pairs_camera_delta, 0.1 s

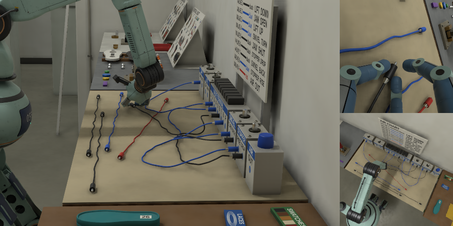R -139 -46 2093, -29 32 90, 73 -53 42, 22, tips 0 -19 147, 16 10 147, -16 9 146. Base. Camera 1344, 2 -96 -28

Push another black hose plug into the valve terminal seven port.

position x=+0 y=+0 z=+0 rotation rx=+0.2 ry=-0.8 rz=-0.1 thumb thumb_x=+0 thumb_y=+0 thumb_z=+0 index index_x=+0 index_y=+0 index_z=+0 middle middle_x=-1 middle_y=+0 middle_z=+0 | base forward=+0 left=+0 turn_left=+0.0
